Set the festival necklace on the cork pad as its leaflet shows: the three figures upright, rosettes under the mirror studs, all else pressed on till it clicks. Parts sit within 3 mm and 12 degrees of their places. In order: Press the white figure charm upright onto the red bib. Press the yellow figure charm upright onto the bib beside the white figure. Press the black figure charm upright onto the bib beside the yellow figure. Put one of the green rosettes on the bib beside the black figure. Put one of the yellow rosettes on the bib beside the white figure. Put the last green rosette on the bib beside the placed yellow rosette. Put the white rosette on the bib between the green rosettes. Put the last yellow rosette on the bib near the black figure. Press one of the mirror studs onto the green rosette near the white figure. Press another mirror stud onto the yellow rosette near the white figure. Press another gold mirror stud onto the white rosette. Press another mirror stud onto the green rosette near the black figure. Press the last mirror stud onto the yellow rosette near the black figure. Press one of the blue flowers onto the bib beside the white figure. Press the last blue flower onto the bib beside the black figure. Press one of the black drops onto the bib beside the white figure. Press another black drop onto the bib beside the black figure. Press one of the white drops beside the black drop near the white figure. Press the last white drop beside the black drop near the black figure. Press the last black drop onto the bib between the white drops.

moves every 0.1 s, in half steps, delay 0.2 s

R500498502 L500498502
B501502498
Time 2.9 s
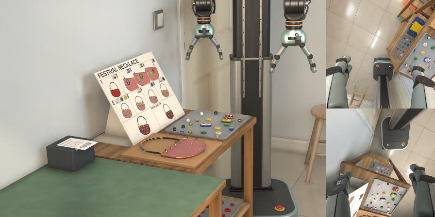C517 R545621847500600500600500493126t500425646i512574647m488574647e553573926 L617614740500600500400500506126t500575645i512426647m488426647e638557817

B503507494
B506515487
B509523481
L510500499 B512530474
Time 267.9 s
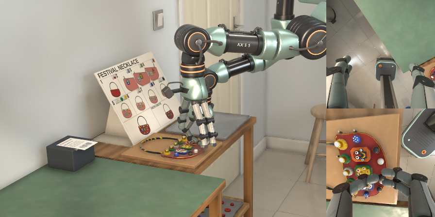C517 R527665689491599505588510454005t500488629i512510630m488510631e603587717 L518614576500600500459500591126t500575645i512426647m488426647e594561599

R502508500
R500504500
R502502502
hold
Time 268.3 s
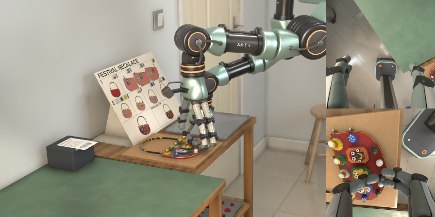C517 R528668689491599505588510454005t500488629i512510630m488510631e603587717 L518614576500600500459500591126t500575645i512426647m488426647e594561599

hold
hold
hold
hold
hold
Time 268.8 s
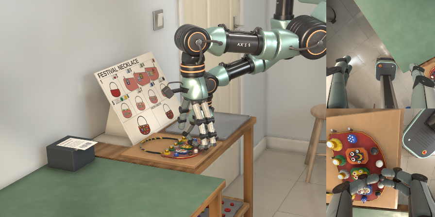C517 R528669689491599505588510454005t500488629i512510630m488510631e603587717 L518614576500600500459500591126t500575645i512426647m488426647e594561599

R500500498
hold
R500502498
R500506500
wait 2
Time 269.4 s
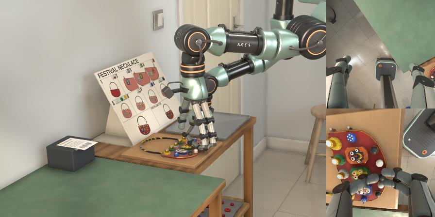C517 R527669689491599505588510454005t500488629i512510630m488510631e602587717 L518614576500600500459500591126t500575645i512426647m488426647e594561599

hold
Rt500501499m500499500
Rt500499500i500499500m500499500
Rt500498500i500502500m500502500
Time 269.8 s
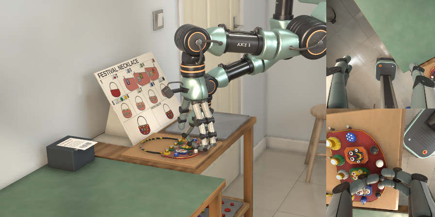C517 R527670689491599505588510454005t500488629i512510630m488510631e602587717 L518614576500600500459500591126t500575645i512426647m488426647e594561599

Rt500497500i500503500m500503500
hold
Rt500499500i500502500
Ri500502500m500502500
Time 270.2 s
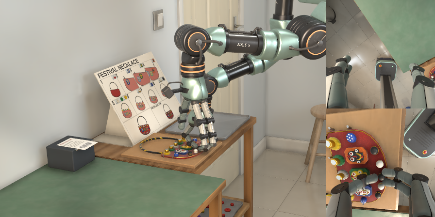C517 R527670689491599505588510454009t500486629i512511630m488512631e602587717 L518614576500600500459500591126t500575645i512426647m488426647e594561599

hold
R502492500
R502478500
R510476497496500492500
R522486495489500481500
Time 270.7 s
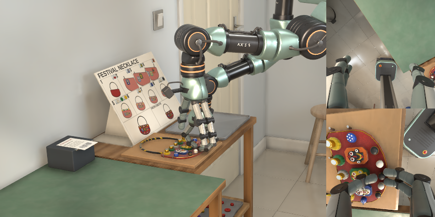C517 R527669689491599505588510454011t500485629i512514630m488514631e602587717 L518614576500600500459500591126t500575645i512426647m488426647e594561599

R522498493489500477500
R514508495
R506510500
hold
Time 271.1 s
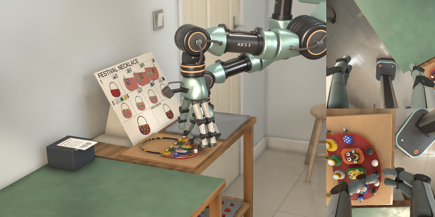C517 R531667688503600499589497454012t500485629i512514630m488514631e599586719 L518614576500600500459500591126t500575645i512426647m488426647e594561599

R504502500
hold
Rt500499502
R504496500t500490502i500509500m500508500
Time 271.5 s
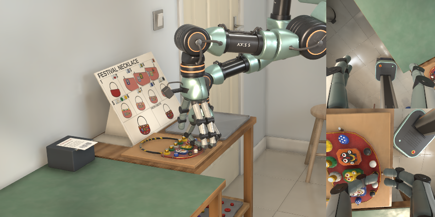C517 R531668688503600499589497454011t500485628i512514630m488514631e599586719 L518614576500600500459500591126t500575645i512426647m488426647e594561599

R504484500t500479501i500517500m500517500
R502466500t500470507i500524510m500524509
R500446500t500475513i500526516m500526515
R502432502t500475514i500526514m500526514
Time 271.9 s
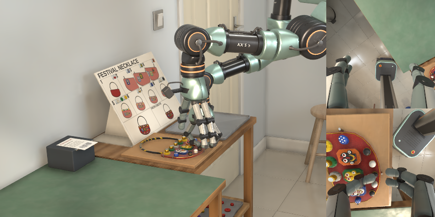C517 R531667688503600499589497454026t500477630i512520630m488520631e600586719 L518614576500600500459500591126t500575645i512426647m488426647e594561599

R504422502t500478509i500527507m500528507
R502408504t500476504i500527502m500527502
R503396510500500500500t500484502i500517501m500517501
R503412520500500502500t500491501i500511500m500511500
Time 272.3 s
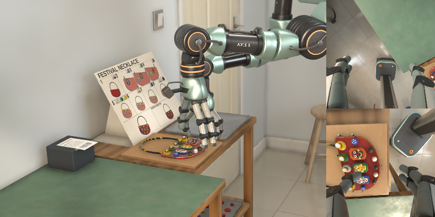C517 R531654688503600499589497454092t500444645i512553647m488553647e602586721 L518614576500600500459500591126t500575645i512426647m488426647e594561599

R504456532502500502500t500495500i500505500m500505500
R504486534502500502500t500497499
R504498528502500502500
R503500516
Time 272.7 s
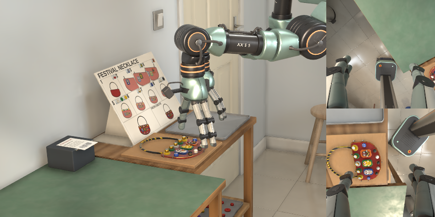C517 R531638692502600499589498454126t500427646i512573647m488573647e602586727 L518614576500600500459500591126t500575645i512426647m488426647e594561599

hold
R502498502
hold
R502498500500500502500
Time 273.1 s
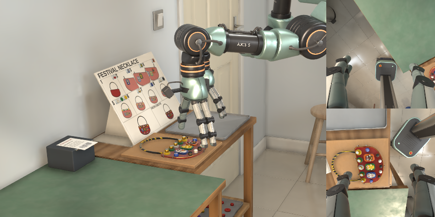C517 R531638696501600500589499454126t500425645i512575647m488575647e602585731 L518614576500600500459500591126t500575645i512426647m488426647e594561599

hold
hold
hold
hold
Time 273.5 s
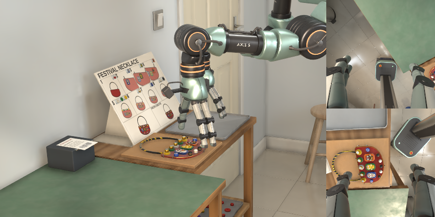C517 R531638696500600500589500454126t500425645i512575647m488574647e602585731 L518614576500600500459500591126t500575645i512426647m488426647e594561599

hold
hold
hold
hold
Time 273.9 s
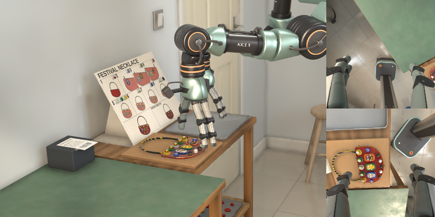C517 R531638696500600500589500454126t500425645i512575647m488574647e602585731 L518614576500600500459500591126t500575645i512426647m488426647e594561599

hold
hold
hold
hold
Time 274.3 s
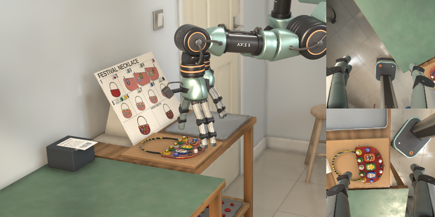C517 R531638696500600500589500454126t500425645i512575647m488574647e602585731 L518614576500600500459500591126t500575645i512426647m488426647e594561599

done
